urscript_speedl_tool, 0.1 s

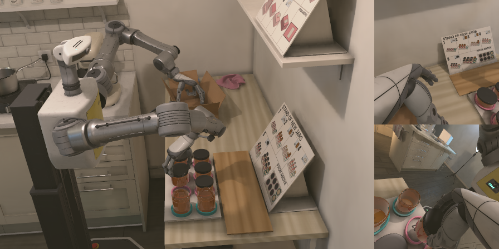R -80 968 1304, -2 100 4, -89 0 -46, 65, tips 12 12 134, 26 92 135, 7 95 136, -11 47 60. L -32 870 1706, 5 92 -40, -99 0 -13, 94, tips 10 4 133, 26 -106 136, 7 -106 135, -11 -44 71. Base. Camera 1101, -3 50 86, 100 5 0

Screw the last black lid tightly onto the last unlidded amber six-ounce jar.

speedl(in_tool([-0.002, 0.001, 0.053, -0.05, 0.02, -1.38]), a=5) # right
rq_move(131) # right
set_thumb([0.000, 0.000, 0.000]) # right
set_index([0.000, 0.000, 0.000]) # right
set_middle([0.000, 0.000, 0.000]) # right
set_ring([0.000, 0.000, 0.000]) # right
speedl(in_tool([-0.124, -0.032, -0.041, -0.05, -0.13, 0.06]), a=5) # left
rq_move(25) # left
set_thumb([0.000, 0.000, 0.000]) # left
set_index([0.000, 0.000, 0.000]) # left
set_middle([0.000, 0.000, 0.000]) # left
set_ring([0.000, 0.000, 0.000]) # left
set_base([0.000, 0.000, 0.00])
